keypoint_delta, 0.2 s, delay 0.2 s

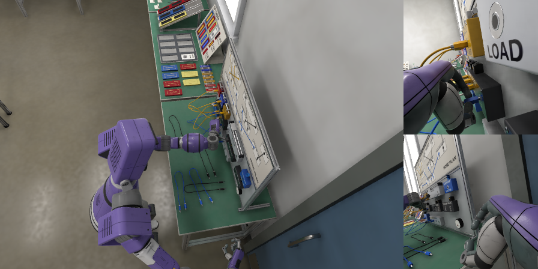R 266 1455 236, -26 50 82, 72 -47 51, 12, tips 18 28 106, 18 66 108, 6 43 74, -10 40 66. L 238 1424 946, 36 77 52, 21 48 -85, 0, tips 14 -36 106, 18 -57 108, 6 -45 63, -11 -43 56. Base. Camera 1576, 7 85 52, 100 -8 0

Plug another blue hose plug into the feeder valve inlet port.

R502501501496503497503498501t500500500m500500499r500500499 L510500502501500500501500500t508477484i505521484m500500500r500500500 B500500500
